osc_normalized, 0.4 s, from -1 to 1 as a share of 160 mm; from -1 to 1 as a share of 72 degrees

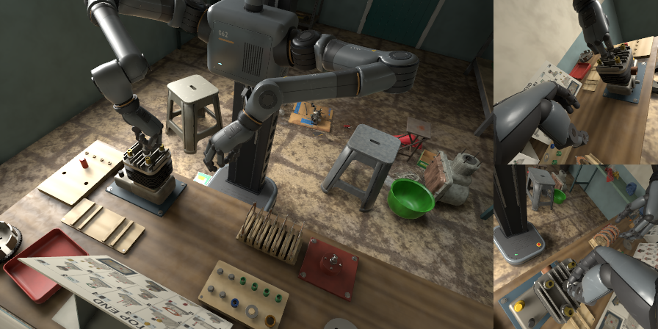R 532 -106 215, 9 -27 -96, -32 91 -28, 3, tips 18 35 123, 24 52 123, 6 58 125, -13 41 63. L 505 143 243, 0 0 -100, -83 56 0, 47, tips 17 -15 124, 26 -78 125, 6 -78 125, -13 -40 66. Base. Camera 1014 399 832, -65 -24 -72, -43 90 9

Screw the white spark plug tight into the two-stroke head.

[0.010, 0.008, 0.000, 0.000, -0.002, -0.674, 1.00, 0.000, 0.000, 0.000, 0.000, 0.000, 0.000, 0.000, 0.000, 0.000, 0.000, 0.000, -0.016, 0.000, 0.000, 0.000, 0.000, 0.000, 0.000, 0.01, 0.000, 0.000, 0.000, 0.000, 0.000, 0.000, 0.000, 0.000, 0.000, 0.000, 0.000, 0.000, 0.000, 0.000, 0.000]
